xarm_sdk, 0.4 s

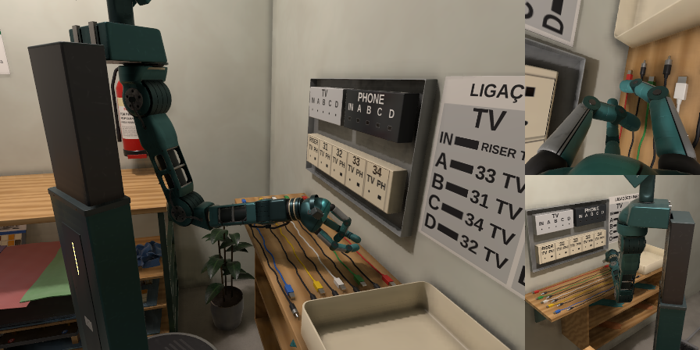R 266 -582 110, 29 -86 -42, -10 41 -91, 32, tips 0 29 107, 19 11 153, -19 11 153. Base. Camera -421 -826 493, 75 60 -30, 63 -78 1
arm.set_servo_cartesian([265.8, -581.7, 110.1, -114.9, 1.8, -162.5])
arm.set_gripper_position(183)
arm.move_thumb(0.0, 29.3, 106.5)
arm.move_index(18.8, 10.8, 152.6)
arm.move_middle(-18.7, 10.8, 152.6)
base.move(0.0, 0.0, 0.0)

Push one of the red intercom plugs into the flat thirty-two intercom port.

arm.set_servo_cartesian([272.3, -602.8, 72.4, -120.6, -0.7, -178.2])
arm.move_thumb(0.0, 29.5, 105.9)
arm.move_index(18.5, 10.7, 152.5)
arm.move_middle(-18.5, 10.7, 152.5)
base.move(0.1, 0.0, 0.0)
